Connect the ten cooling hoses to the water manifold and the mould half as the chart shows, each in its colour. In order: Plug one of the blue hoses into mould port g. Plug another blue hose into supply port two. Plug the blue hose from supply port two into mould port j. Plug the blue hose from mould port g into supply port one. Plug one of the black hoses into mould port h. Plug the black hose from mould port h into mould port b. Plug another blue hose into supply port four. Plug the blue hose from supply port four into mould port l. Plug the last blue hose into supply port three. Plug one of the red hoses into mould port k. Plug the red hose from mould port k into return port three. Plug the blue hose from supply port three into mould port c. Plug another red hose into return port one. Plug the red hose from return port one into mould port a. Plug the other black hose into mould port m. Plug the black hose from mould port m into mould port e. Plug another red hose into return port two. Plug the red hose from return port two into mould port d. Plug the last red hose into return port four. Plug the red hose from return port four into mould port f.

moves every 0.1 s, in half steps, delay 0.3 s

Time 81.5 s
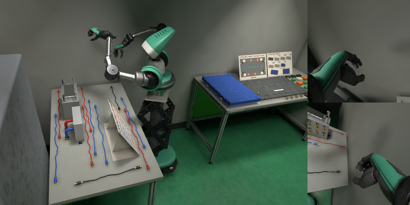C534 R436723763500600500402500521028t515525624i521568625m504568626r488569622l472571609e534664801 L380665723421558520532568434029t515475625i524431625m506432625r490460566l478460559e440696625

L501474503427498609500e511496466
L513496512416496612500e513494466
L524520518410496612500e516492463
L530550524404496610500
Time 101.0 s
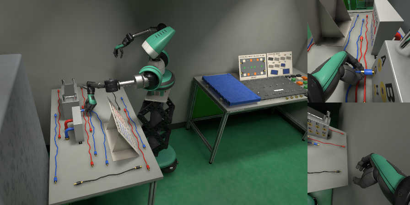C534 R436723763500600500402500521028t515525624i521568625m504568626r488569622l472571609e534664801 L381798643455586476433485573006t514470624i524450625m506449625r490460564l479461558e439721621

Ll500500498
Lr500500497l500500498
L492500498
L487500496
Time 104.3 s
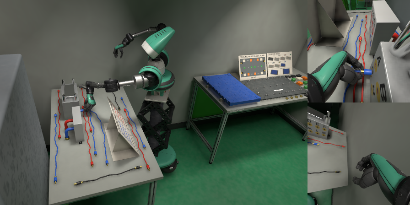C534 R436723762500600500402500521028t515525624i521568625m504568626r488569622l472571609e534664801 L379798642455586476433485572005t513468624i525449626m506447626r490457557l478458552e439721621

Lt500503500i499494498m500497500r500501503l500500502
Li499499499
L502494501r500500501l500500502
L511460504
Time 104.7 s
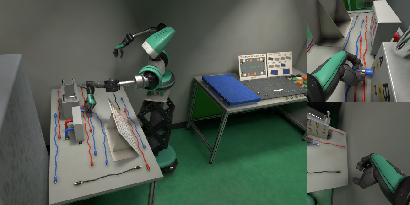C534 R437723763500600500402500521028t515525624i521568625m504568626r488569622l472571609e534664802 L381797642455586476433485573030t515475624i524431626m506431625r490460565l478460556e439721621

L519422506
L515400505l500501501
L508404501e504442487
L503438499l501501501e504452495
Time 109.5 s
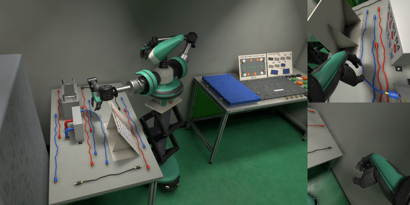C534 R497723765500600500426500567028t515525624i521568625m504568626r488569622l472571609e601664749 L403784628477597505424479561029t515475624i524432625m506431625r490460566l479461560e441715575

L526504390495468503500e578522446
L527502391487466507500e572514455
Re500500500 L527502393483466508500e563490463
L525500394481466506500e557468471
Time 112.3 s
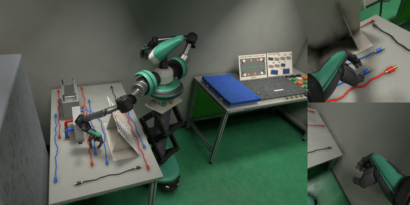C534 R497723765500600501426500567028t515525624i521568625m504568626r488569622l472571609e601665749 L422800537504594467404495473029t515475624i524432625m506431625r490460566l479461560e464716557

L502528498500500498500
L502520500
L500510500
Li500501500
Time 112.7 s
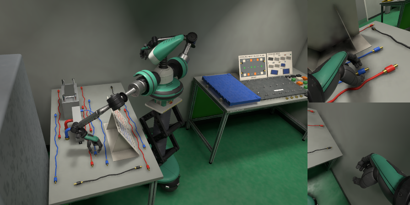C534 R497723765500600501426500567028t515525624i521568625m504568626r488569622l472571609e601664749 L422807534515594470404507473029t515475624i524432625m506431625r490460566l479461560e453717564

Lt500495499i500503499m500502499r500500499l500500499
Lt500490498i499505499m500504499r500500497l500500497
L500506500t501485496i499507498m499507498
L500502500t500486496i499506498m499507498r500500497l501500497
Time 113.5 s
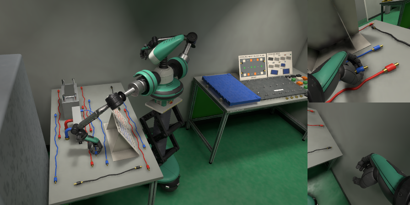C534 R497723765500600500426500567028t515525624i521568625m504568626r488569622l472571609e601664749 L422808534515594470404507473015t516466622i523436624m506436623r490460563l479461556e452717564

Lt501488497i500508498m500506499l500500498
Lt501487496m500507498r500499498l500499498
Li499508498
L500498500
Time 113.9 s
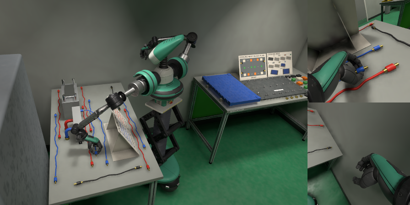C534 R497723765500600500426500567028t515525624i521568625m504568626r488569622l472571609e601664749 L422808534515594470404507473015t516466623i523437625m506437624r491460559l479460553e452717564

L500484500t501486496i498509498m500507498r499499499l500499499
L500462500t501489497i499507498m500506499
L502432500t501491498i499505499m500504499l500499499
L502410500t501490497i499506498m500505498r500499499
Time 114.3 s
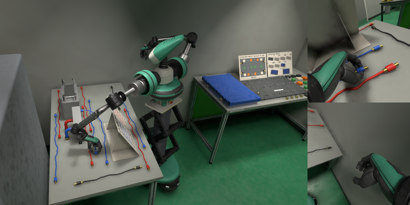C534 R497723765500600501426500567028t515525624i521568625m504568626r488569622l472571609e601664749 L422808534515594470404507473014t516466623i524438625m506437624r491459557l479459552e453717563

L502394498t501488496e540464477
L502386500t501486495i499507497m499506497r500498499e535452484
L502382500t501485495i499508498e526446490
L502382500t501484494i499509497m499508497e520440498
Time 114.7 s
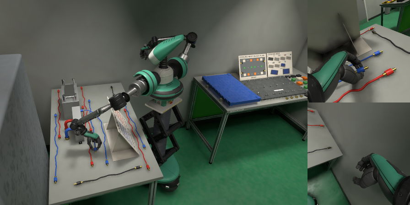C534 R497723765500600501426500567028t515525624i521568625m504568626r488569622l472571609e601664749 L422793534514594470404506473015t516467624i523438625m507438625r490458556l478458551e462712558

L502382500t502484495e512426508
L502382500e500412520
L502382500e497402533
L500382502e494402544
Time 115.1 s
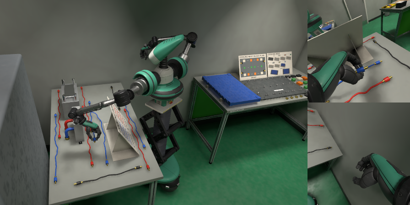C534 R497723765500600501426500567028t515525624i521568625m504568626r488569622l472571609e600664749 L422769534514594470404506473014t515467623i523438625m506438624r490457556l478458551e467699557

L498382509502502500500e492404555
L494388520502506500500t501489497i499505499m500504499e490410564
L488408548500514498500t501488496i499506498m500505498e490416572
L479434579500524498500t501486495i499507498m500506498e493430567
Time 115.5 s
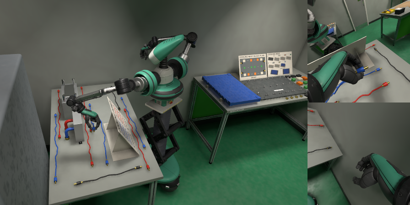C534 R497723764500600501426500567028t515525624i521568625m504568626r488569622l472571609e600664749 L422745534514594470404506473014t516467624i523439625m506438624r490457556l478458551e466679565

L473464598502532498500t501489496i500506498m500505498e497452550
L472486603501536496500t501487496i499507498m500506498
L474498594501538496500t501486495m500507497
L479500579502540498500t501484494i499509497m500508497
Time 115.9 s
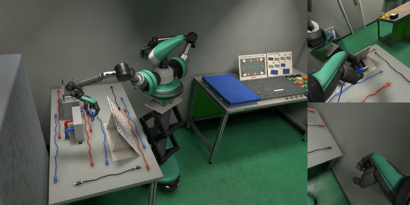C534 R497723765500600501426500567028t515525624i521568625m504568626r488569622l472571609e601664749 L419727546511594468401507486014t516467624i523438625m506438625r490457556l478458551e465664578

L485500561502540498500
L488498548500540498500t501483494e508496498
L490498539500540498500
L492500537500540498500
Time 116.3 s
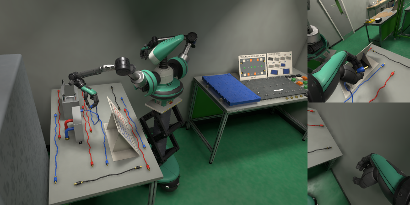C534 R497723765500600501426500567028t515525624i521568625m504568626r488569622l472571609e601664749 L414727565505594466401510514014t516467623i524439625m506438625r490457556l478458551e465661583

L492500537500540498500
L490500537500540498500
L490498537500540498500
L492498537500540498500
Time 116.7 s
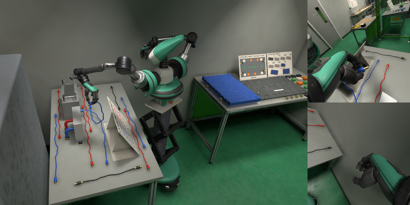C534 R497723764500600501426500567028t515525624i521568625m504568626r488569622l472571609e601664749 L411727574495594465411512544014t516467623i524439625m507438625r490457556l478458551e467660583

L492498537500540498500t502486496i498507498m499507497
L491500535498540498500t502488496e506504490
L491506535498540498500t502489497i499506499m500506498e501514479
L491516535498540498500e500514480
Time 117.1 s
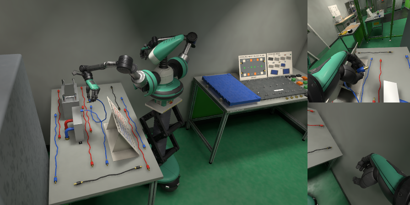C534 R497723765500600501426500567028t515525624i521568625m504568626r488569622l472571609e601664749 L409727581488594467426514565014t516467623i524439625m507438625r490457556l478458551e468658584

L492548528498536498500t501487496i499507498
L495582522498530500500t500488497i499506498
L497606513500522500500t501487496
L499614506500514500500t501485495i499507497m499507497
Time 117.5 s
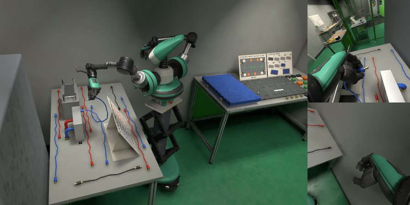C534 R497723765500600501426500567028t515525624i521568625m504568626r488569622l472571609e601664749 L407729588480593469447516583014t516467624i524439626m507438625r490457556l478458551e468661580

L500616500500508500500t502483494i499508497m499508496
L500616500500506500500e443538513
L502616500500508500500e442544515
L502616500500508500500
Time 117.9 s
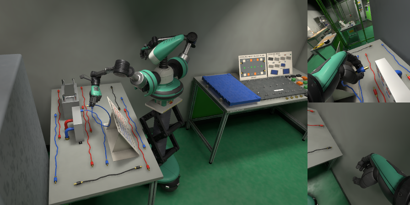C534 R497723765500600501426500567028t515525624i521568625m504568626r488569622l472571609e601664749 L406751590476593472460517590014t516467624i523439625m507438625r490457556l478458551e458668580

L502614500502508500500
L500612500502508500500
L500592500500506502500
L500566500500504502500
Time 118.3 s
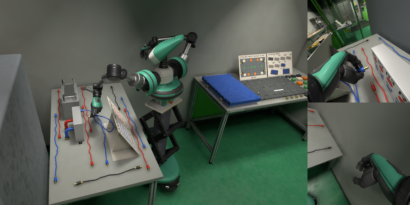C534 R497723765500600501426500567028t515525624i521568625m504568626r488569622l472571609e601664749 L406776590475593473465518592014t516467624i523439625m506438625r490457556l478458551e446680582

L500534502
hold
Lt500488496i499506498m500505498
hold
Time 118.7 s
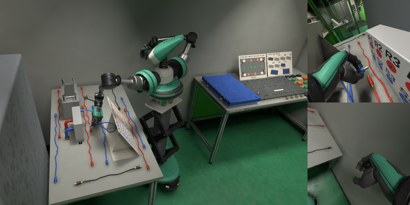C534 R497723764500600501426500567028t515525624i521568625m504568626r488569622l472571609e601664749 L406793590474593474468517593014t516467624i523439625m506439624r490457556l478458551e441692581

hold
Lt501488496i499505499
L500500498
L500504490500500502500
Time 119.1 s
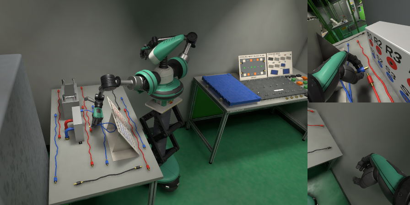C534 R497723765500600501426500567028t515525624i521568625m504568626r488569622l472571609e601664749 L406794590474593474468517593014t516467624i523439625m507438625r490457556l478458551e441692581

L498508480501502506500
L495512470504502507500
L496514462504502509500
L495520460504500509500
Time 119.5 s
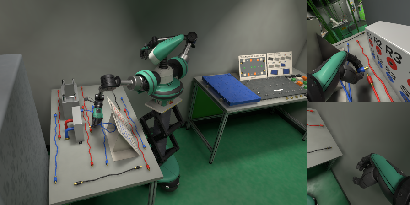C534 R497723765500600501426500567028t515525624i521568625m504568626r488569622l472571609e600664749 L406794589473593474468516593014t516467624i523439626m507438625r490457556l478458551e441691581

L494522462504500509500t501487496i499507498m499507498
L496532472504500507500t501485495m499508497
L498538484t502483494i499508497m499509496
L501536494500500502500
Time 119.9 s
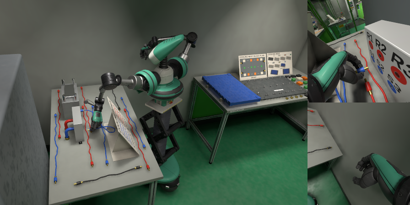C534 R497723765500600501426500567028t515525624i521568625m504568626r488569622l472571609e601664749 L404799581466592478468511594014t516467624i523439626m506438625r490457556l478458551e442690580

L502526498t501485495m500508497
L502520500t501488497i499506499m500506498
L500516500
Lt501487496
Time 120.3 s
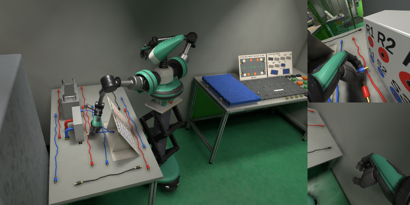C534 R497723765500600501426500567028t515525624i521568625m504568626r488569622l472571609e601664749 L404805579464591479468509594013t516467624i523439625m506438625r490457556l478458551e441696578

L500502500m500507497
Lt501486495i499507497m500508497
Lt500488496m500507497
Lt500486495m500508497
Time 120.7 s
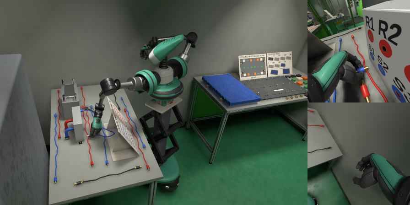C534 R497723765500600501426500567028t515525624i521568625m504568626r488569622l472571609e601664749 L404807579464591479468509594014t516467624i523439626m506438625r490457556l478458551e441698578

L500504500t500493498i500504499m500504498
L500506500t500499500i500500501m499500500
L500506500t500501500i500499500m500499500
Lt500502500i499499500m500498500
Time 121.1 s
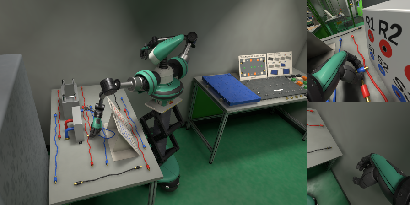C534 R497723765500600501426500567028t515525624i521568625m504568626r488569622l472571609e600664749 L404808579464591479468509594013t516467624i523439625m507438625r490457556l478458551e441698577

Lt500502500i499498500m500498500
Lt500502500i500497500m500497501
L500504500t499507500i500493499m500493501r500502504l500501503
Lt499508500i501495499m499492501r500501503
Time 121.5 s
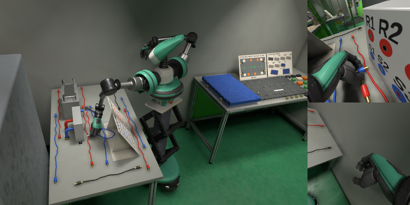C534 R497723765500600500426500567028t515525624i521568625m504568626r488569622l472571609e601664749 L404808579464591479468509594017t516469624i523437626m507437624r490457556l478458551e441699577

Lt498508501i501498500m499492502r500502507l501502506
Lt498507501m499494502r500500504l500501504
L500504498500502500500t498501501i500502500m500500501r500501506l501501505
L500504498500514500500t499497501i500506500m500504501r500501504
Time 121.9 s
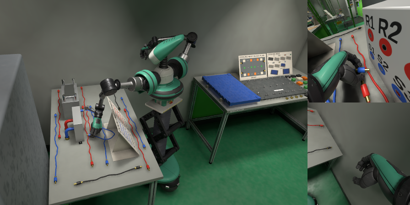C534 R497723765500600500426500567028t515525624i521568625m504568626r488569622l472571609e600664749 L404808579464591479468509594026t517472624i523431625m506432624r490458559l478459553e441699577

L500504498500524500500
L500504498502530500500t499495500i500505500m500505500
L498504498502528500500t498494500i500506500m500501500
L498504498500518500500t498497500i500506500
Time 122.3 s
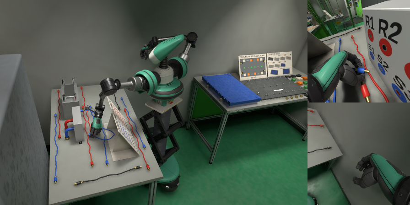C534 R497723765500600500426500567028t515525624i521568625m504568626r488569622l472571609e600664749 L404808579463591481474509596025t517473625i524435626m506432625r490460566l479461559e441696578

Lt499500500i500506500
L500504498500502498500t499494498i499503498m500503499
Lt500487496i498505497m500506498r500500497l500500498
Lt501480493i498508496m500509497
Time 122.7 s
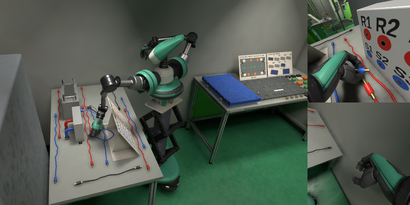C534 R497723765500600500426500567028t515525624i521568625m504568626r488569622l472571609e601664749 L404808579460591487489509599018t516469625i524440626m506434625r490460566l479461559e441693580

Li498509497r500500497l501500497
L497494495r500500497
L489464480i498510497r500500497l501499498
L483440469t501486495i499509497m499506498r500500497l500500498
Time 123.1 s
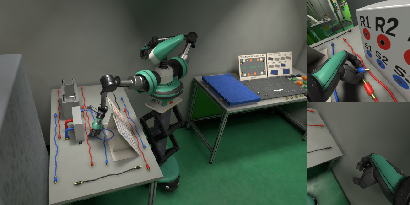C534 R497723765500600501426500567028t515525624i521568625m504568626r488569622l472571609e600664749 L404808579461591487490509599014t516467624i524440625m507436624r490460563l479461557e441693580

L489452478500500502500t501488496i499508497r500500497l500500498
L498480492t501489497i499507498m500505499l500500498
Lt501487496m500505498r500499497l500499498
Lt501488496l500499498
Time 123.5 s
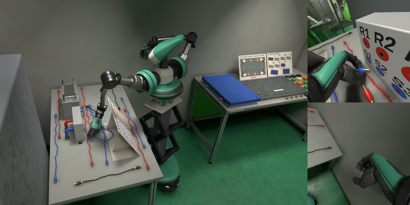C534 R497723764500600501426500567028t515525624i521568625m504568626r488569622l472571609e600664749 L401800575461591487490509599014t516467624i524440625m506436625r490460560l479460555e443683583

hold
Lr499499499l500499499
Le504506491
Le514516470
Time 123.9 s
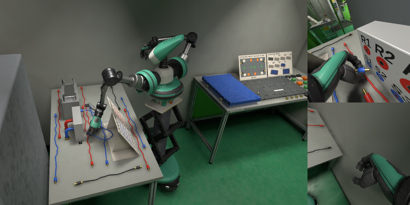C534 R497723765500600501426500567028t515525624i521568625m504568626r488569622l472571609e601664749 L402799574460591488489509599015t516467624i524440626m506436625r490459557l479459552e443683583

L500500500r500498499e523524456
Le525528455
Le524526460
Le521526465
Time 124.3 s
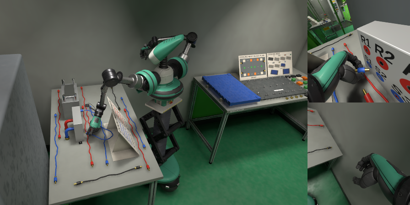C534 R497723765500600500426500567028t515525624i521568625m504568626r488569622l472571609e601664749 L402799574460591488489509599015t516467624i524440625m506436625r490458557l478459551e446685578

Le521526467
Le520526471
Le521526473
Le518524478
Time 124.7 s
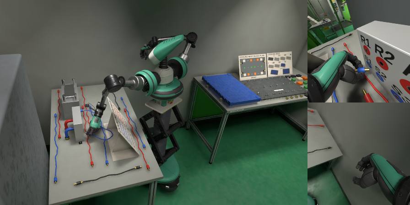C534 R497723765500600501426500567028t515525624i521568625m504568626r488569622l472571609e601664749 L402799574460591488489509599015t516467624i524440625m506436625r490457556l478458551e450691570

L500500502e518524478
Le516524480
Le514524482
Le511518487
